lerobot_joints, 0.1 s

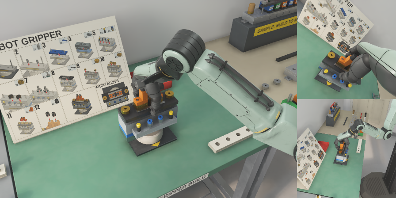R joints -20 6 116 -22 -91 32, 569 116 985, 0 0 -100, 95 -31 0, 50, tips 20 21 149, 31 90 150, 8 90 150, -14 50 69. Torso joints 753. Camera 150 548 1524, 52 -54 -66, -72 -69 -1
{"j1.pos": -20.3, "j2.pos": 6.0, "j3.pos": 115.9, "j4.pos": -21.9, "j5.pos": -91.4, "j6.pos": 31.9, "grip.pos": 43, "thumb_x.pos": 19.8, "thumb_y.pos": 21.4, "thumb_z.pos": 148.7, "index_x.pos": 31.0, "index_y.pos": 90.0, "index_z.pos": 150.1, "middle_x.pos": 7.9, "middle_y.pos": 90.1, "middle_z.pos": 149.6, "ring_x.pos": -13.6, "ring_y.pos": 50.4, "ring_z.pos": 68.6, "t1.pos": 753.2}

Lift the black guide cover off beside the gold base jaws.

{"j1.pos": -20.3, "j2.pos": 6.4, "j3.pos": 116.6, "j4.pos": -21.9, "j5.pos": -92.3, "j6.pos": 31.5, "grip.pos": 30, "thumb_x.pos": 22.8, "thumb_y.pos": 58.6, "thumb_z.pos": 138.1, "index_x.pos": 28.9, "index_y.pos": 69.7, "index_z.pos": 145.3, "middle_x.pos": 7.1, "middle_y.pos": 70.7, "middle_z.pos": 143.4, "ring_x.pos": -13.5, "ring_y.pos": 50.9, "ring_z.pos": 67.8, "t1.pos": 753.5}
